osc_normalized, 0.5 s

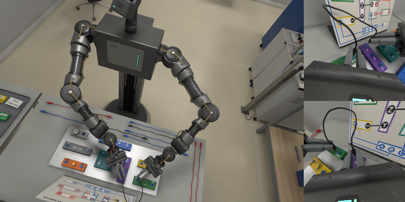R 692 178 916, 66 57 -49, 65 -76 -1, 12. L 678 279 917, 66 -56 -50, -64 -77 1, 11. Base. Camera 885 224 1986, -56 0 -83, -24 96 16

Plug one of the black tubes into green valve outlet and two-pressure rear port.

[0.003, -0.001, -0.045, 0.000, 0.000, 0.000, 1.00, 0.005, -0.001, -0.024, 0.000, 0.000, 0.000, 1.00, 0.000, 0.000, 0.000]
